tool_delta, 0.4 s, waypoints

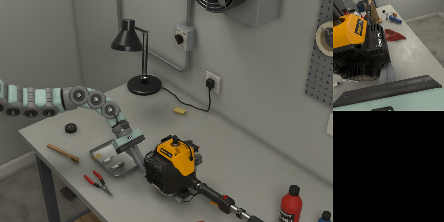R -88 1291 1423, 50 64 -58, -76 1 -65, 0. Base. Camera 1379, 0 58 81, 100 1 0

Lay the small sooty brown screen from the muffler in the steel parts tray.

R493502495500500500500 B500500500
